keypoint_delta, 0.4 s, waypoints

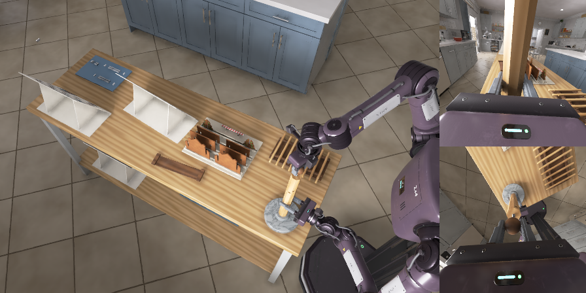R 265 1039 570, 0 100 0, 80 0 60, 34. L 259 1332 580, -81 0 59, 59 0 81, 38. Base. Camera 2375, -2 84 54, 100 2 0

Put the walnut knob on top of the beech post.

R499520504507499506492499494 L500504499494504492506503508
